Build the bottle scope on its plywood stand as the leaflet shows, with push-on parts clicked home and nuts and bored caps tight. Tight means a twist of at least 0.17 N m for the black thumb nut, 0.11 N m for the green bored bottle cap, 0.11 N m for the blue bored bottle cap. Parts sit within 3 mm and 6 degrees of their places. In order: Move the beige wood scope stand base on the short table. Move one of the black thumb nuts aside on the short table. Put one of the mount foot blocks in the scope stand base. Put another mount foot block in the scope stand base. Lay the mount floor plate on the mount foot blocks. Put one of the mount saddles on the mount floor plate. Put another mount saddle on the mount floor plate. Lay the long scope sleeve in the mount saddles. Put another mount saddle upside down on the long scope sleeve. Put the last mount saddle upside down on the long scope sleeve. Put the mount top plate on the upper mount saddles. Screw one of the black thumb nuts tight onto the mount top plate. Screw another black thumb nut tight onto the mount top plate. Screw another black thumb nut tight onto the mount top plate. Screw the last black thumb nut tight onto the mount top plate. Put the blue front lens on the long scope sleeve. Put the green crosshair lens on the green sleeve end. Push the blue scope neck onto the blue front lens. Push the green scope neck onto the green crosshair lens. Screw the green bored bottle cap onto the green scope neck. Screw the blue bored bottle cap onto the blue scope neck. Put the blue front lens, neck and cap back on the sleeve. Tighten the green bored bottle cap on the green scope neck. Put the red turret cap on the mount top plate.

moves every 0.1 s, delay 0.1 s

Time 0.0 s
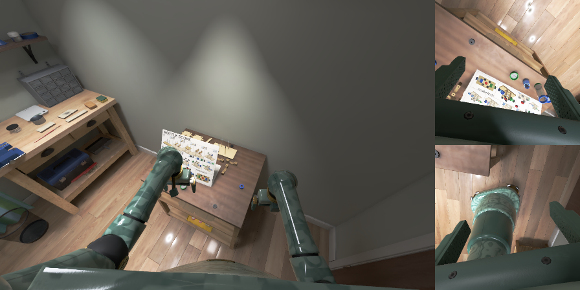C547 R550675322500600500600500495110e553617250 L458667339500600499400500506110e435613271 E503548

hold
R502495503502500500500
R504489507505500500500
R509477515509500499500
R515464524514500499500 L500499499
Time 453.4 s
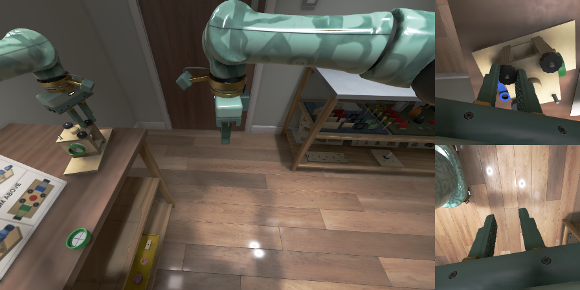C547 R502576330500600501494499600031e570520303 L392591360498600501454500411022e381533288 E503548

L500501500500558500500
L500501500500558500500e499505500
L500501500500559500500
L500501500500559500500
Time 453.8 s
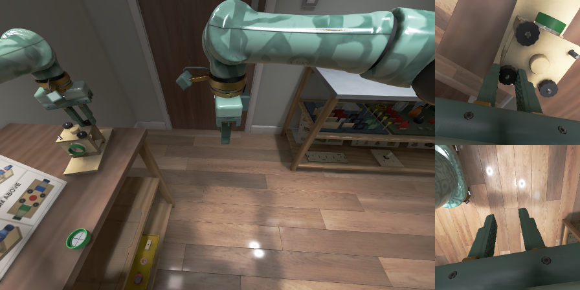C547 R502576330500600501494499600031e570520303 L392591360501600502401501488022e380536288 E503548

L500501500500559501500
L500501500500559501500
L501501500500558500500
L501501500500558500500
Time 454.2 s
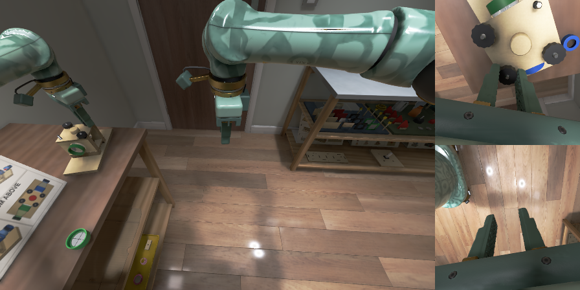C547 R502576330500600501494499600031e570520303 L392591360502600500427501569022e380540288 E503548

L501501500500558500500
L500501500500559500500e503504503
L501501500500559500500
L501501500500559500500
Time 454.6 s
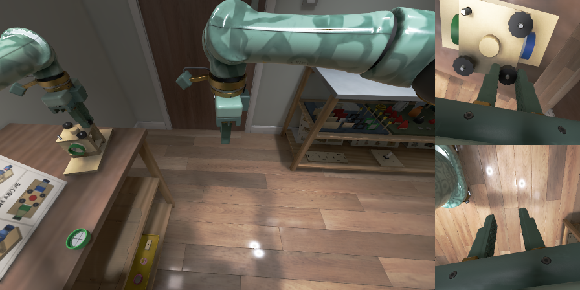C547 R502576330500600501494499600031e570520303 L391591360502600499495501600022e381542289 E503548

L501501500500559500500
L500501500500558500500
L500501500500559500500
L500501500500559500500
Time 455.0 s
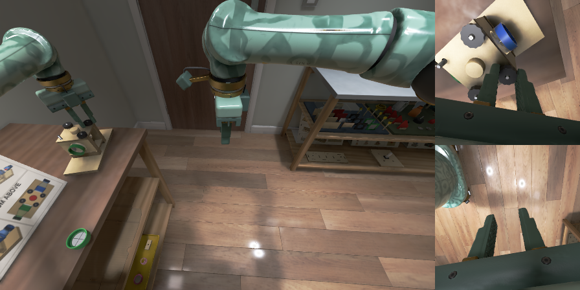C547 R502576330500600501494499600031e570520303 L392591360501600497580501560022e383545290 E503548

L500501500500558500500
L500501500500558501500
L500501499500558501500e500505500
L500501499500554500500
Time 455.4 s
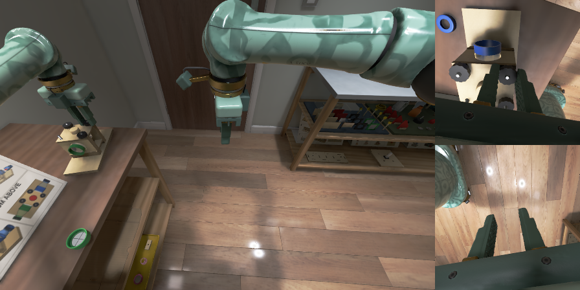C547 R502576330500600501494499600031e570520303 L392591360499600498597501477022e383548291 E503548

L500501499500535500500
hold
hold
hold
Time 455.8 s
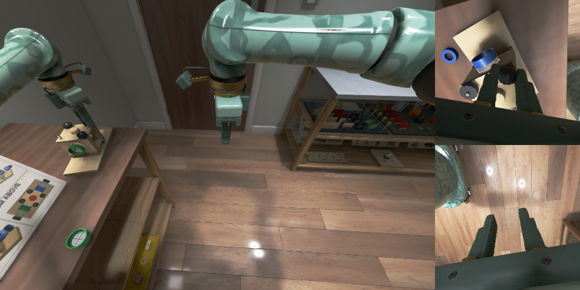C547 R502576330500600501494499600031e570520303 L392591360498600498586501449022e383549290 E503548

L500501500500501500515
L500501500500501500509
hold
hold
L500497499500487500500
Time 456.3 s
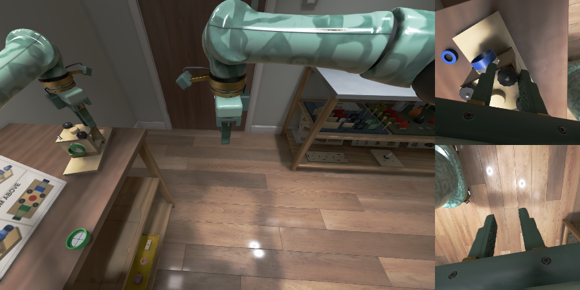C547 R502576330500600500494500600031e570520303 L392592360498600498586500449031e383549290 E503548

L500494499500464500500
L500493499500448500500
L500494499500443500500
L501497499500443500500
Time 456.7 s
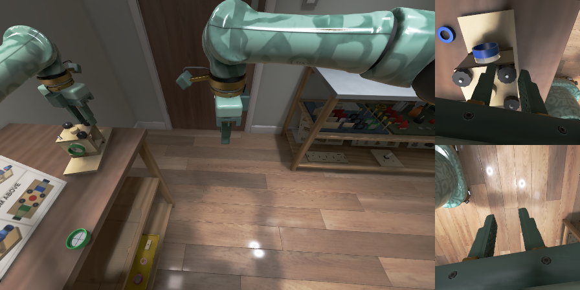C547 R502576330500600501494499600031e570520303 L392590360499600497600501504031e383546291 E503548

L501498499500443500500
L500499500500442500500
L500499500500442500500
L501499500500443500500
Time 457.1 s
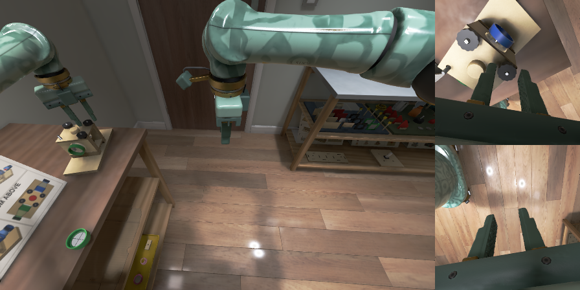C547 R502576330500600501494499600031e570520303 L392589360501600497570501572031e382544290 E503548

L501500499500443500500e497491497
L500499499500443500500
L500499499500443500500
L500499500500443500500
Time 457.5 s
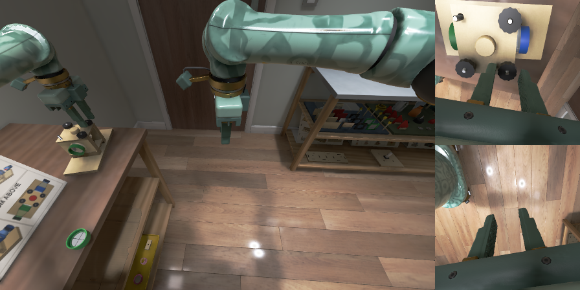C547 R502576330500600501494499600031e570520303 L392590360502600499490502599031e381540289 E503548

L500499500501443500500
L500499500501442500500
L500499500500443500500
L500500499500443499500e499491499
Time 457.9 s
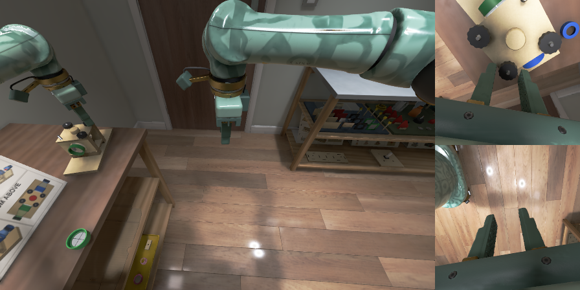C547 R502576330500600501494500600031e570520303 L392590361501600501412500547031e380538288 E503548

L500499499500443499500
L500499499500443500500
L500499500500442500500
L500500500500442500500
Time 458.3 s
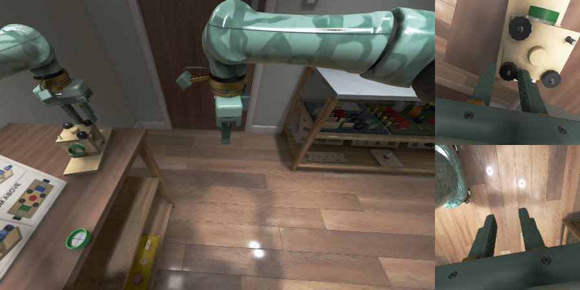C547 R502576330500600501494499600031e570520303 L392590360499600501407500463031e381534288 E503548

L500501499500443500500
L500503499501443500500e501492500
L500504499501443500500
L500504499500456500469
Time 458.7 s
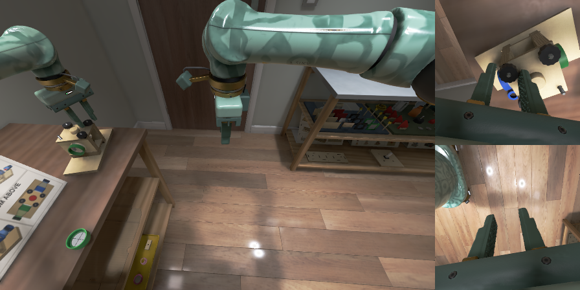C547 R502576330500600501494499600031e570520303 L392590360498600501459500409031e381532288 E503548

L500502499500479500500
hold
hold
L500500499500513500500
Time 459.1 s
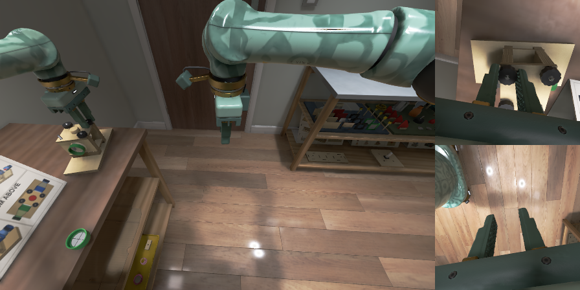C547 R502576330500600501494499600031e570520303 L392591360497600500499500400024e382530289 E503548

L500500499500536500500
L500500500500553500500
L500500500500557500500
L500500500500557500500
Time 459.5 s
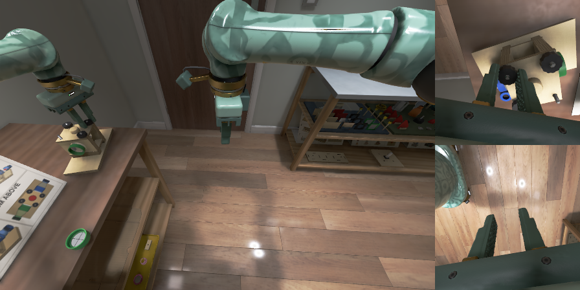C547 R502576330500600501494499600031e570520303 L392591360498600501453500412024e381533288 E503548

L500500499500557500500e498504498
L500500499500557500500
L500500500499558500500
L500500500499557500500
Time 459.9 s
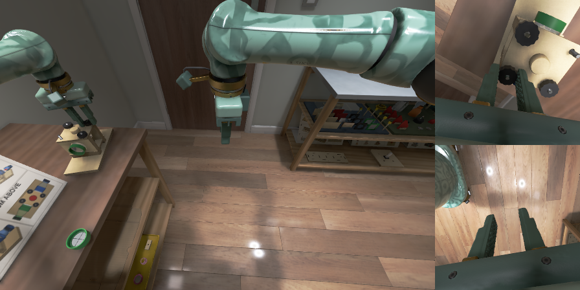C547 R502576330500600501494500600031e570520303 L392592360500600502401500489024e380536288 E503548

L500500500500557500500
L500500500500557500500
L500500500500557500500
L500500500500557500500
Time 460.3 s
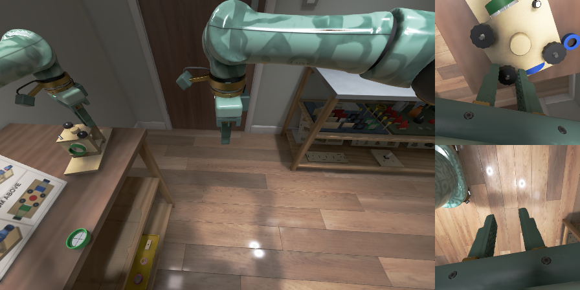C547 R502576330500600501494499600031e570520303 L392592360501600500421501561024e380539288 E503548

L500500500500557500500e502504502
L500500499500557500500
L500500499500557500500
L500500499500557500500
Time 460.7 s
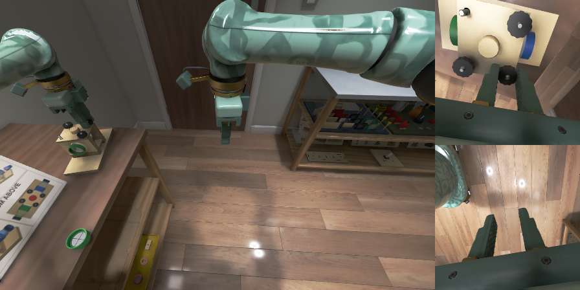C547 R502576330500600501494499600031e570520303 L392592360502600499496501600024e381541289 E503548

L500500500500558500500
L500500500500558500500
L500500499500557501500
L500500499500557501500e501504501
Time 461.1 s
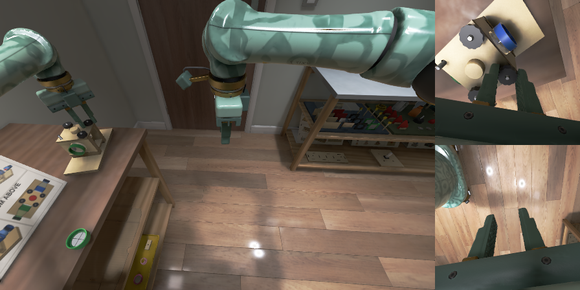C547 R502576330500600501494499600031e570520303 L392592360501600497581501559024e383546290 E503548

L500500499500557500500
L500500499500557500500
L500500499500557501500
L500500499500544501500
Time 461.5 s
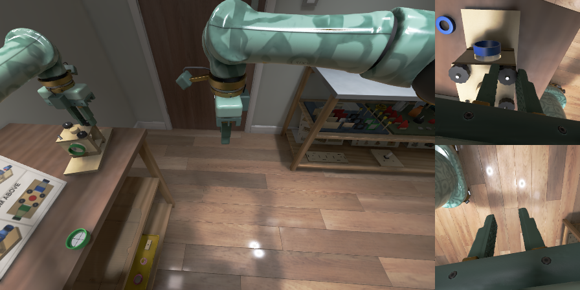C547 R502576330500600501494500600031e570520303 L392592360499600498599501487024e383547290 E503548

L500500499500521500500
hold
hold
L500500499500500500515
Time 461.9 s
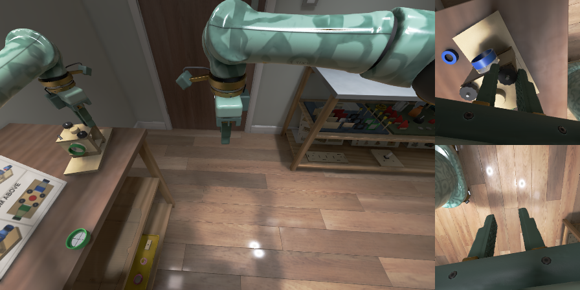C547 R502576330500600501494499600031e570520303 L392592360498600498586501449024e383549290 E503548

L500500499500500500507
hold
hold
L500498500500496500500
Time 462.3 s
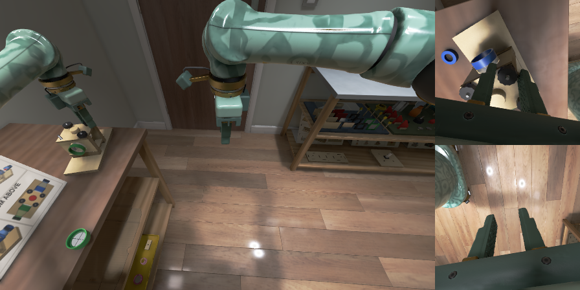C547 R502576330500600501494500600031e570520303 L392592360498600498586501449031e383549290 E503548

L500496500500476500500
L501494499500454500500
L501494499500444500500
L500495499500443500500
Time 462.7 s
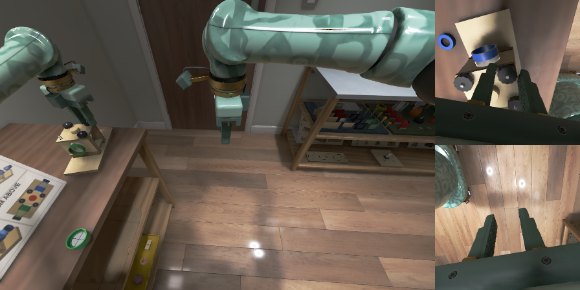C547 R502576330500600501494500600031e570520303 L392591360499600498598501482031e383547291 E503548

L500497500500443500500
L500498500500443500500e498490498
L501499499500443500500
L501499499501442500500
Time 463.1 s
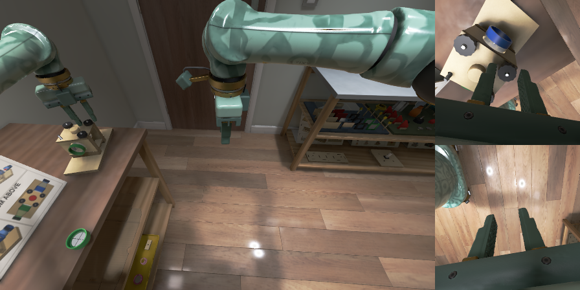C547 R502576330500600501494500600031e570520303 L392590360501600497577501563031e383543290 E503548

L501499500501442500500
L500499500500443500500
L500499500500443500500
L500500499500443500500
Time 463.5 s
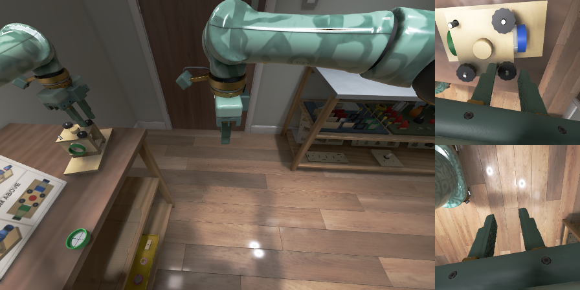C547 R502576330500600501494500600031e570520303 L392590360501600499489501599031e381540289 E503548

L500499499500443499500e498491498
L500499500500443499500
L500499500500443500500
L501499499500444500500
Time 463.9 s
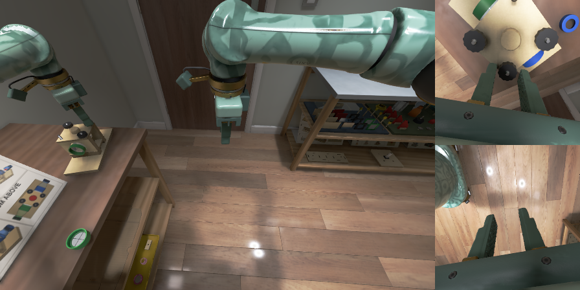C547 R502576330500600501494499600031e570520303 L392590361502600500423501564031e381537289 E503548

L500499499501443500500
L499499500501443500500
L500499500500442500500e502490501
L501499499500443499500
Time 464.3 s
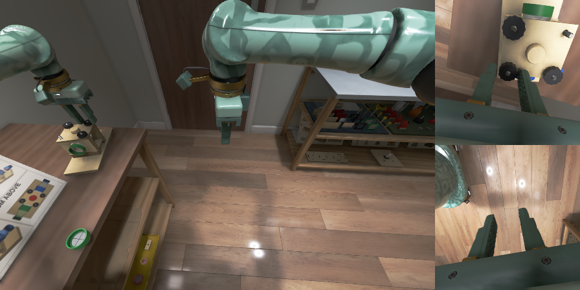C547 R502576330500600501494499600031e570520303 L392590361500600502404500473031e381534288 E503548

L500500499500443500500
L499502499500443500500
L500504499500443500500
L501505499501447500469
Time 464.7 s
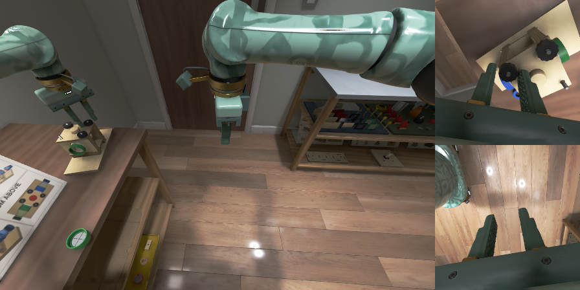C547 R502576330500600501494499600031e570520303 L392591361498600500459500409031e382531289 E503548

L500504499501467500500
L500501500500488500500
hold
L500500500500504500500
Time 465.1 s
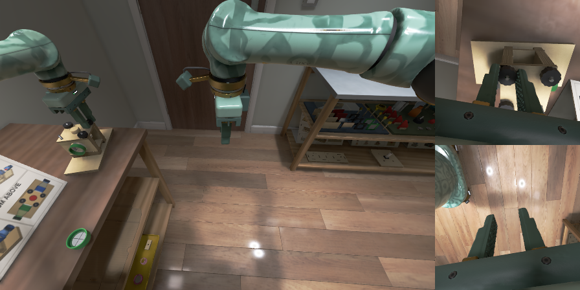C547 R502576330500600501494499600031e570520303 L392592361497600500499500400023e382531289 E503548

L499500500500525500500e499500499
L499500500500547500500
L499500500500556500500
L500500500500558500500
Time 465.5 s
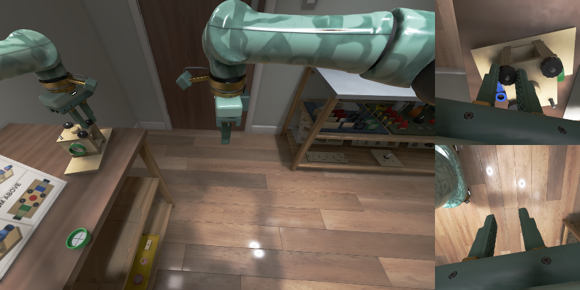C547 R502576330500600501494499600031e570520303 L392592361498600501464500407023e381531289 E503548

L500500500500558500500
L500500500500558500500
L500500500500558500500
L500500500500558500500e500505500
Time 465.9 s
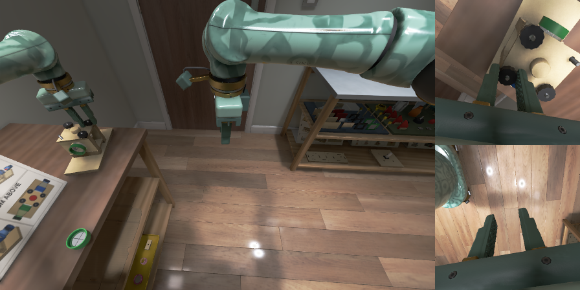C547 R502576330500600501494499600031e570520303 L392592360500600502402500478023e380536288 E503548

L500500500500558500500
L500500500500558500500
L501500500500558500500
L501500500500558500500
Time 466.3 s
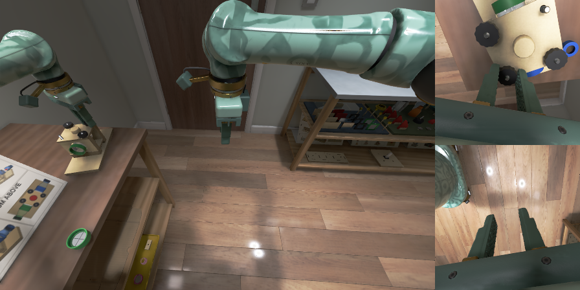C547 R502577330500600501494499600031e570521303 L392592361502600501414501551023e380538288 E503548

L501500500500557500500
L501500500500557500500
L501500500500558500500e502504502
L501500499500558500500
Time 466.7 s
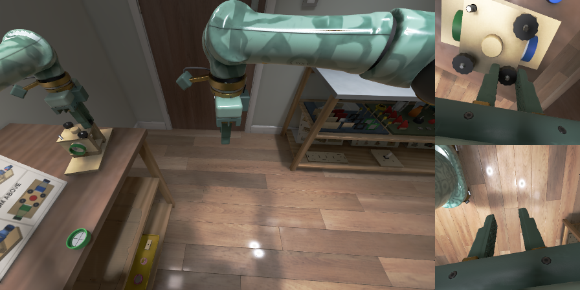C547 R502576330500600501494499600031e570521303 L391592361502600499495501600023e382541290 E503548

L501500499500558500500
L501500499500557500500
L501500499500557500500
L501500499500557500500
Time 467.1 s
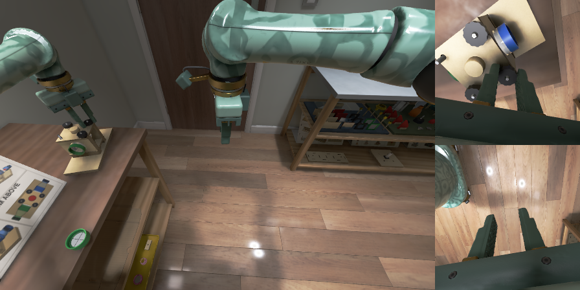C547 R502576330500600501494499600031e570520303 L392592360501600498566501575023e382543290 E503548

L501500499500558500500
L500500499500557500500e501504500
L500500499500557500500
L500500498500553501500
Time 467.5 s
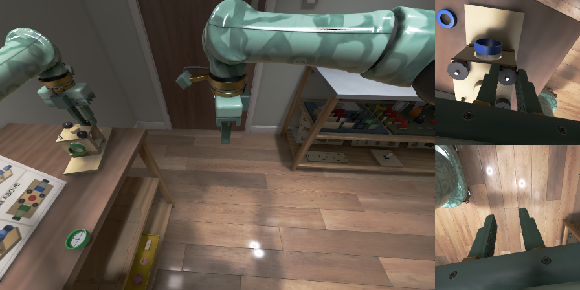C547 R502576330500600501494499600031e570520303 L392592361499600498599501487023e383547291 E503548

L500500498500534501500
hold
hold
L500500499499500500500
